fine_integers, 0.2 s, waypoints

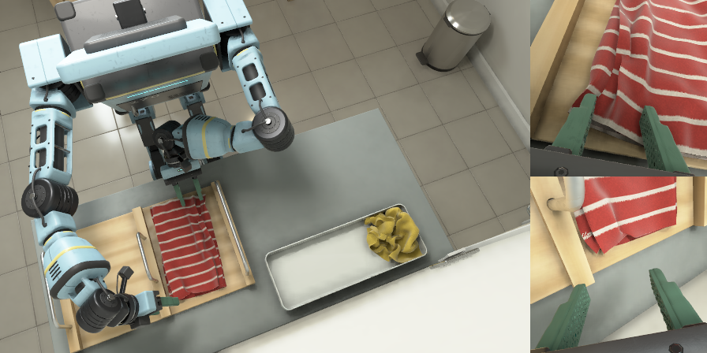R 706 -160 98, 10 50 -86, -1 87 50, 60. L 425 -12 32, 74 1 -67, 0 -100 0, 44. Base. Camera 828 28 1205, -32 16 -94, 35 94 4
70624,-15994,9829,295,29411,7904,5965,42494,-1238,3200,-28659,-18,-12732,4435,0,0,0

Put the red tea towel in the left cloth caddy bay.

70610,-16001,9847,294,29407,7905,5965,41495,-1338,4501,-28661,-31,-12718,4435,-1,12,-1
